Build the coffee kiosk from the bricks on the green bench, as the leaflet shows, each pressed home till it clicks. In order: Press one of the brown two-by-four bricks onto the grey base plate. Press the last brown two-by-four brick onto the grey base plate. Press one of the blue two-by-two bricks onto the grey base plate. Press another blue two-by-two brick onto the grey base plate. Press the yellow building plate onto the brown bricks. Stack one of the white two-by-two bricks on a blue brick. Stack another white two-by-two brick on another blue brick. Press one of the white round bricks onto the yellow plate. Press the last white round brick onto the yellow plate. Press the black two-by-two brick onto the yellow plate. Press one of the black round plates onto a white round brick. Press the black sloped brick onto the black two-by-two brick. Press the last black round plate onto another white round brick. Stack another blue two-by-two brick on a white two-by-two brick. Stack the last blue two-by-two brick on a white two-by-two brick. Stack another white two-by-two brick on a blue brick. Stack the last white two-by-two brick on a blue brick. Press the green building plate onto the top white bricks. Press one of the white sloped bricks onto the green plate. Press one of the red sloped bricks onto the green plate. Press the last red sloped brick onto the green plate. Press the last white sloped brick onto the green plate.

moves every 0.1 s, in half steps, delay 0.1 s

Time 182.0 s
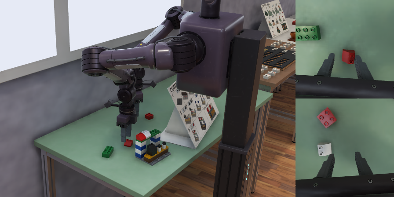C524 R490716702500600499526499403045e539601735 L483719642500600500534501594045e458610585

R498512543503510501500e511512506
R498506519
hold
R500498496500500500500
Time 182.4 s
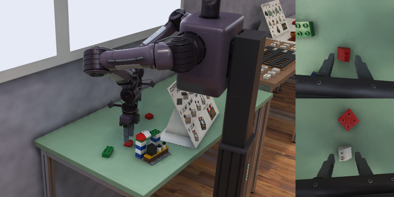C524 R489720714500600500518500402045e543604737 L485720644500600500534500594045e459611586

hold
hold
hold
L500500496
R500498496
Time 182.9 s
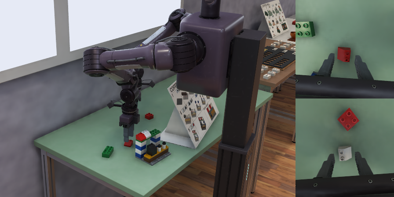C524 R489720713500600500518500402045e543604737 L485720643500600500535500594045e459611586

hold
L501498497
hold
hold
L501514497
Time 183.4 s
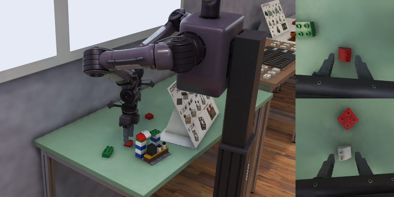C524 R489720713500600500518500402045e543604737 L485720643500600500535500594045e458611586

L502528495
R501498497 L502532495500498500500
L501528497500498500460
L500516500500500500460
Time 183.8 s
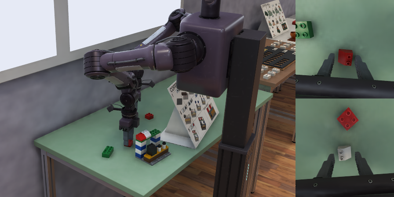C524 R489720713500600500518500402045e543604737 L485725643500600500534500594045e459614586

L502504499500500500460
L501498497
L501498497500500500463
L501498497
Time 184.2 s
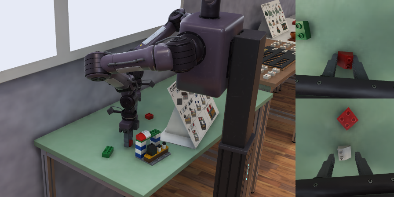C524 R489720713500600500518500402045e543604737 L485727643500600500534500594031e460616587

L501494497
L503472497501498502500e494480496
L509446496503492501500e491468491
L522424490500474500500
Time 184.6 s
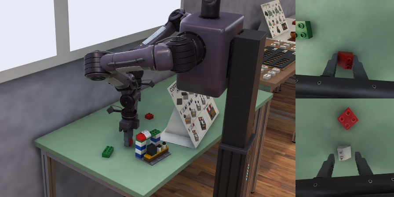C524 R489720713500600500518500402045e543604737 L485724643500600500533500594031e459614587

L534412482499456498500
L544408480500444500500
L547412478500436500500e496460495
L549428478499434498500e496436511
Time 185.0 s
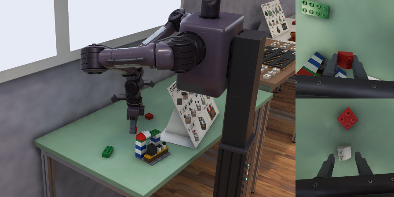C524 R489720713500600500518500402045e543604737 L491706640500600501504499600031e457607582

Re494504496 L549444478497434499500e499446518
L551468477497434499500e504468523
Re497504497 L552492479500436500500e505484524
L545512479500440500500e504506523
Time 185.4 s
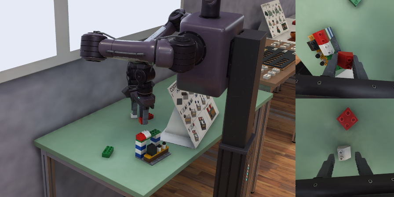C524 R489720713500600500518500402045e542604737 L502694635500600500455500589031e457597585

L540526482499448498500
L525536487499466498500
L512538492500484500500
L505524496
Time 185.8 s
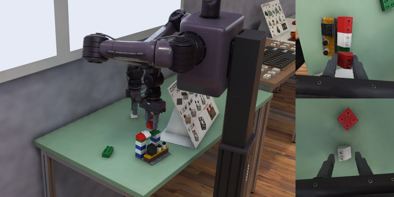C524 R489720713500600500518500402045e543604737 L510699631500600499426501567031e458601589

hold
L502500499
hold
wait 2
R501512497 L498498495
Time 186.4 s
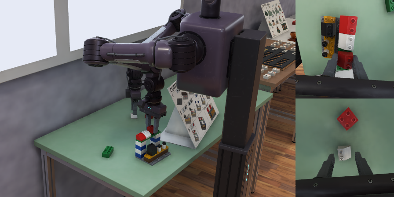C524 R489720713500600500518500402045e543604737 L510702631500600500424500565031e458603590

R501526497 L495498489500498500500
R501530497 L495500489
R501526497500500500460 L497502493
R502516499500500500460 L500502496
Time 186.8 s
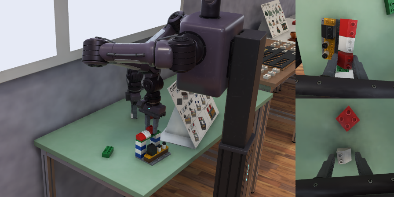C524 R489724713500600500518500402045e542607736 L509702630500600500424500565031e458603588

R504504498500500500460 L501502497
L501504497
L501506497
R499498498501500502466
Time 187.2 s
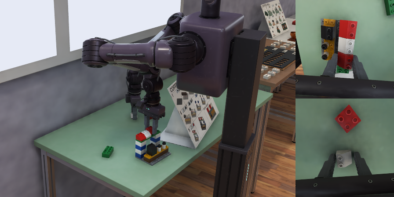C524 R489727713500600500518500402034e541608736 L509703630500600499424500565031e458604588

L501504497
R502498499500500500500 L501510497
L501514497
L501514497
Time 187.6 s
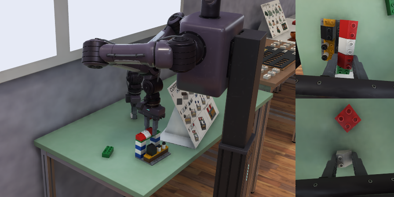C524 R489726713500600500518500402031e541608736 L509704630500600500424500565031e458604588

hold
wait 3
L501504497
L501500497500500500510
hold
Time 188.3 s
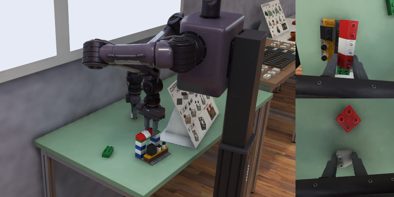C524 R489727713500600500518500402031e541609736 L509704630500600500424500565031e458605587

R501498497
hold
L502498499
hold
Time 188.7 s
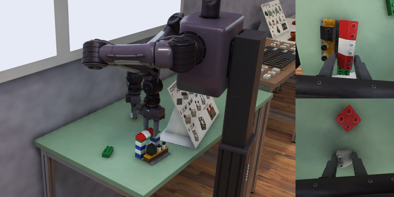C524 R489727713500600500518500402031e541608736 L509705630500600499424500565041e458605587

R501494497 L502494499
R502476490500498500500 L501478497
R502454479500496500500 L498462496
R504446461500492500500 L492456482
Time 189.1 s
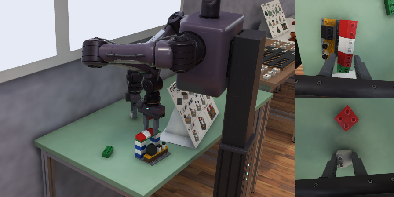C524 R489723712500600500519500402031e542607736 L509701630500600500424500565041e458604587

R505446443500486500500 L481458463500498500509e489464448
R504448423502482499500e470474483 L463470438e492466411
R507450409502480499500 L447484419e499472373
R512452400499478498500 L442494408e511480361
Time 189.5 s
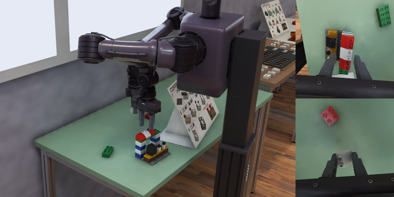C524 R489712698499600500530500405031e540601736 L502694620500600500423500564041e456596576

R515454399499476498500 L445502409e528486353
R523456401500476500500 L446506410e544494355
R531458404500476500500 L447510412
R535460407500476500500 L446512410e577520366
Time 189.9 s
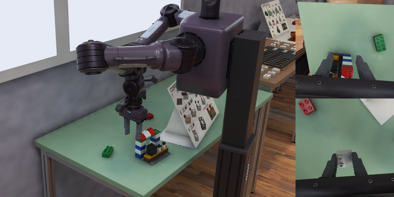C524 R493701676500600500546500411031e532597730 L489694601501600500423500564050e461594544

R543468410500476500500 L448512414e581524384
R548472412500476500500 L458510431e564512424
R554478416499476498500 L473508455e540506458
R557488423499476498500 L487502482e519504483
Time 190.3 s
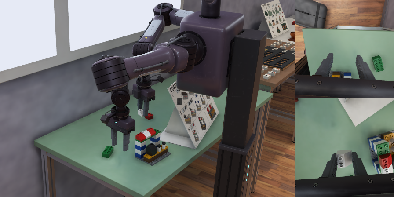C524 R501695656500600501562501422031e522595721 L478697584501600500423500564050e477597519

R557496428500478500500 Le505498496
R551512437498482501500
R541526450498486501500 L503500501
R529534467500490500500
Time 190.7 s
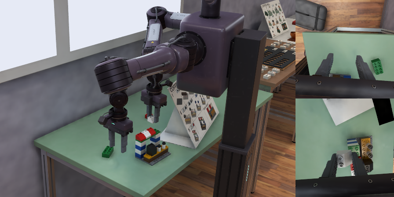C524 R512696641500600500573500432031e514597709 L477697583500600500423500564050e479597516

R519536480500494500500
R510522493
R504508500
hold
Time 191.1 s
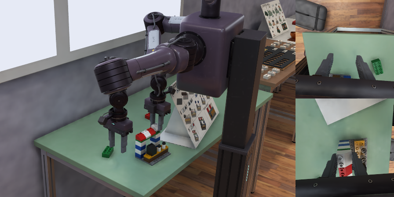C524 R515702637500600500576500435031e512602703 L477697583500600500423500564050e479597516

hold
hold
R503498501
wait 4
R503500503
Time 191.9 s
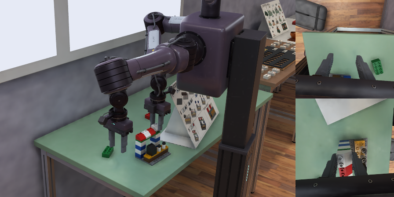C524 R515702637500600500576500435031e512602703 L477697583500600500423500564050e479597516

L503498503
R503500503
hold
hold
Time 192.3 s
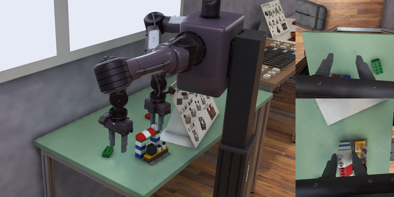C524 R515702637500600500576500435031e512602704 L477697583500600500423500564050e479597517

hold
R501498497500498500500
R498500496
R498500496
R499502498
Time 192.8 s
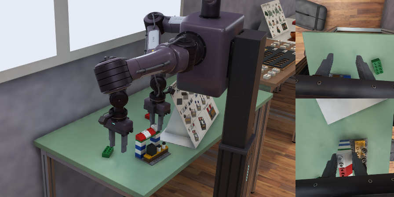C524 R515702637500600500576500436031e512602703 L477697583500600500423500564050e479597517

hold
R503502501
R503504501
R502506499
